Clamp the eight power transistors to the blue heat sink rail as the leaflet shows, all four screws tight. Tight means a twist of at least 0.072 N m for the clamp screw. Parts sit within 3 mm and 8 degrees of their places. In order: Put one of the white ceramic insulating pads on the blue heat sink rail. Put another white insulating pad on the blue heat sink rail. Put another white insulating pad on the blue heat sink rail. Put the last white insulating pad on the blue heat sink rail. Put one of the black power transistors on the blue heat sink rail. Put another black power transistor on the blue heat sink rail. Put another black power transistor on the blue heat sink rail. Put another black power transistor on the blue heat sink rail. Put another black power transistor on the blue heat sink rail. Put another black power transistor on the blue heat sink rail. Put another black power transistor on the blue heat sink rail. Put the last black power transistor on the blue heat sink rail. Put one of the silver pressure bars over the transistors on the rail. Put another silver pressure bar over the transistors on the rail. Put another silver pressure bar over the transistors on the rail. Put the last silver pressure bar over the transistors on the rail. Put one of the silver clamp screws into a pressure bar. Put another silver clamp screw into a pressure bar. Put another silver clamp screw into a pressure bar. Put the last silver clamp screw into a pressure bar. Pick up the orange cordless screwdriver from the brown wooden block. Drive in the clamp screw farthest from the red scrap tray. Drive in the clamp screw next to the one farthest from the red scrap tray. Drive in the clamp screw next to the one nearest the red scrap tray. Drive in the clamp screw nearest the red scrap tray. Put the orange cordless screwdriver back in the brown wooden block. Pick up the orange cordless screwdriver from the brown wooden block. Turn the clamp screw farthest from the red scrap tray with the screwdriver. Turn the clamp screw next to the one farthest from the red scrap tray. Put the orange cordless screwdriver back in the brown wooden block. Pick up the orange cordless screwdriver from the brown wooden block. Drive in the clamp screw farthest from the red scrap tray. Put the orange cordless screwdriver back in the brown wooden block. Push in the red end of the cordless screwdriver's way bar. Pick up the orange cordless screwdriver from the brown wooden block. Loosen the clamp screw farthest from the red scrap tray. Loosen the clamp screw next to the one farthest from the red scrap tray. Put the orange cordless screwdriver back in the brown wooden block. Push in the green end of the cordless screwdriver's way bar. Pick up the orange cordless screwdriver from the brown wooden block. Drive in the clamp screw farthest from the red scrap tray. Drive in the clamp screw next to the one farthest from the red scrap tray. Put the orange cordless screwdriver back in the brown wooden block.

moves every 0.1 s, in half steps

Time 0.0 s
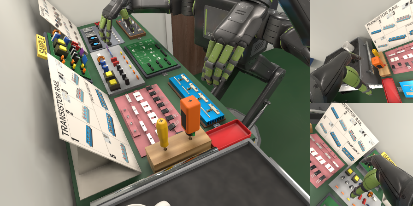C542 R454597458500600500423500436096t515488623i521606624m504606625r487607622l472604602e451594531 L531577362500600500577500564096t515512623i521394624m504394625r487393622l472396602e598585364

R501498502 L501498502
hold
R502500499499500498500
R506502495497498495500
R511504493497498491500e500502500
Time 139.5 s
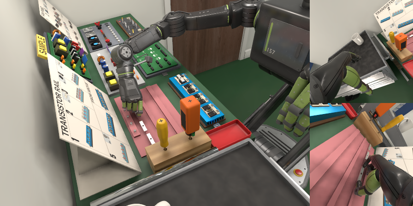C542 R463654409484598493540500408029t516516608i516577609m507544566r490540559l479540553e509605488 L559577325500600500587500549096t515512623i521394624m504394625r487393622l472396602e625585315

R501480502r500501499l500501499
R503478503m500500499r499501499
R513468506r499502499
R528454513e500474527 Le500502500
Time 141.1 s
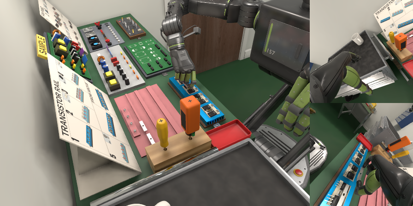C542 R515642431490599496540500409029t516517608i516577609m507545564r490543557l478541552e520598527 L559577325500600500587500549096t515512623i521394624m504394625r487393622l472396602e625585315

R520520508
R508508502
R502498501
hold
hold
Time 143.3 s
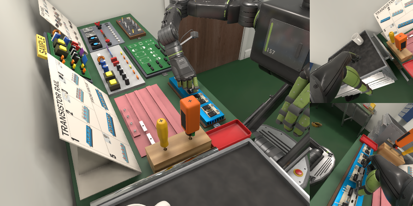C542 R518648431508600503540500408029t516517608i516577609m507545564r490543557l478541552e517600523 L559577325500600500587500549096t515512623i521394624m504394625r487393622l472396602e625585315

hold
hold
R499498502
hold
R499498502
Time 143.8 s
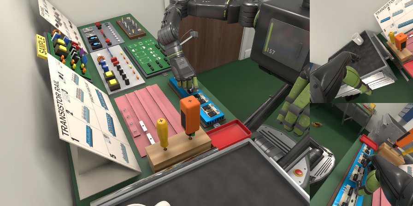C542 R518648431508600503540500408029t516517608i516577609m507545564r490543557l478541552e517600523 L559577325500600500587500549096t515512623i521394624m504394625r487393622l472396602e625585315

hold
hold
Rt499502499
R499500504
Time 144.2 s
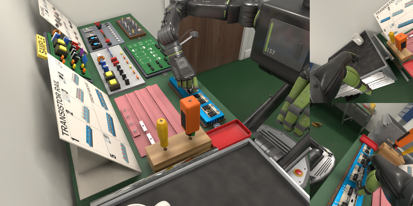C542 R518648431508600503540500408029t516517608i516577609m507545564r490543557l478541552e517600523 L559577325500600500587500549096t515512623i521394624m504394625r487393622l472396602e625585315

hold
hold
Rt500504498i501496497
hold
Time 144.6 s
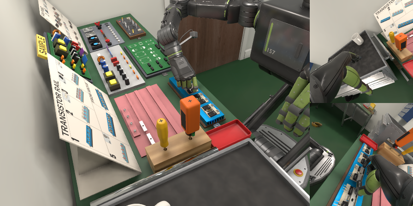C542 R518648431508600503540500408029t516517607i516578608m507545564r490543557l478541552e517600523 L559577325500600500587500549096t515512623i521394624m504394625r487393622l472396602e625585315

R502498501t500503499i500497498
Rt500501500i500498500
R504494499t499498501i499500503
Rt499496502i499503506
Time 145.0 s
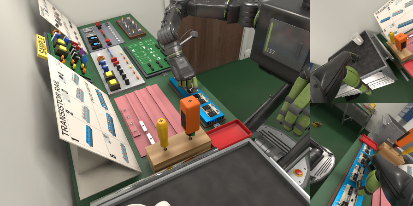C542 R518647431508600503540500408030t515516608i515578610m507545564r490543557l478541552e517600523 L559577325500600500587500549096t515512623i521394624m504394625r487393622l472396602e625585315

R502494501t499496503i500503505m500500501
R502488501t499497503i500501500m500499505r500498503l500500502
R500480500m500499507r500499503l500500503
R488470490t501499500m500499507r501497504l501498505
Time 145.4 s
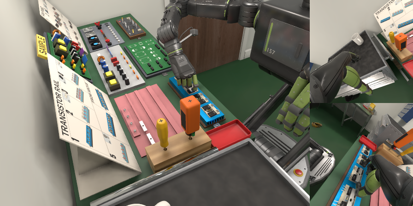C542 R518644431508600503540500408034t514512611i515580612m507544570r490541560l478541555e517599523 L559577325500600500587500549096t515512623i521394624m504394625r487393622l472396602e625585315

R474464475499500502500t501500500i500501500r501498504l501498504
R455468455498500506500m500500503e479484452
R439476440495500509500r500500502l500500502e475484436
R430486433494500513500r499500502e477492432
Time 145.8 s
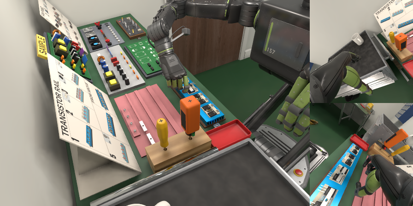C542 R506639420503600501540500408035t515513611i515581612m507543574r491539564l479539559e513596513 L559577325500600500587500549096t515512623i521394624m504394625r487393622l472396602e625585315

R430492433494498513500e480498429
R430496433494498513500r500501501e483500426
R430504435493500515500r500501501e487504427
R430508433493500515500e490502422
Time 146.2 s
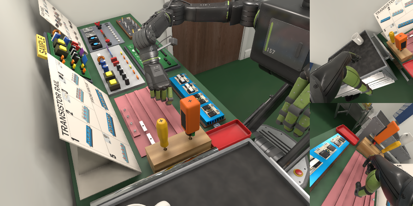C542 R490639405494600497541500409035t515513611i515581612m507543574r490540565l479539559e509596497 L559577325500600500587500549096t515512623i521394624m504394625r487393622l472396602e626585315

R431512431493500515500
R433524432494498513500
R437534439494498513500
R455544457497500511500
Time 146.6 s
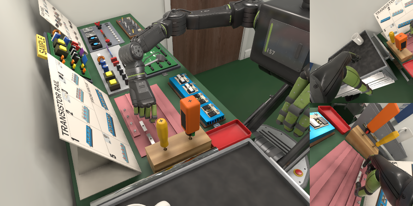C542 R475645390486599494542500409035t515513611i515581612m507543574r490540566l479539559e509599479 L559577325500600500587500549096t515512623i521394624m504394625r487393622l472396602e625585315

R472544477
R488528492
R498508499498500501500
hold
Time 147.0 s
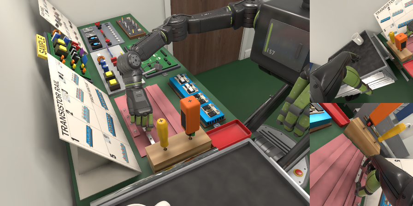C542 R473650388484598493542500409035t515513611i515581612m507543574r490540566l479539559e509603474 L559577325500600500587500549096t515512623i521394624m504394625r487393622l472396602e625585315

hold
R498508501500502500500
R495518503500504500500
R499520504
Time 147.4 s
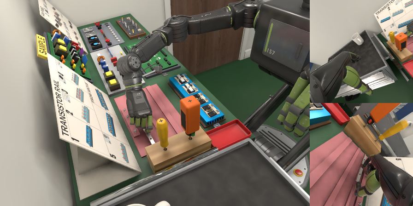C542 R472653388484598493540500408035t515513611i515581612m507543574r490540566l479539559e510604474 L559577325500600500587500549096t515512623i521394624m504394625r487393622l472396602e625585315

R501514502
R501506502
hold
R499502502
Re501494496
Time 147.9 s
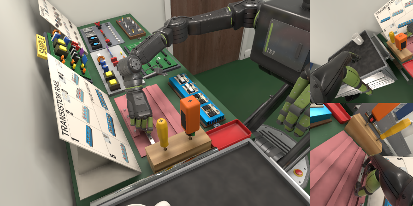C542 R472654388484598493540500408035t515513611i515581611m507543574r490540566l479539559e510604474 L559577325500600500587500549096t515512623i521394624m504394625r487393622l472396602e625585315

hold
hold
R501502502t501505495i501495496
Rt501505496
